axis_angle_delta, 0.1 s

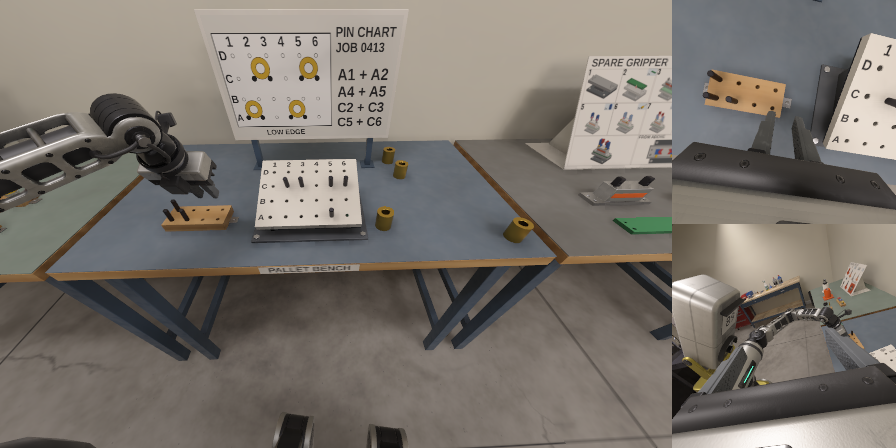R 379 -107 520, -31 94 -16, 95 28 -15, 110. L 507 347 129, 45 7 -89, 11 -99 -2, 25. Base. Head 6 44. Camera 122 8 434, 71 7 -70, 10 -99 0

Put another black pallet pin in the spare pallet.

right position: 0.0 0.0 0.0
left position: 0.4 5.3 -0.9; rotation: -0.18 0.76 0.62 4.9
base: 0.0 0.0 0.0
head: 0.1 -0.1
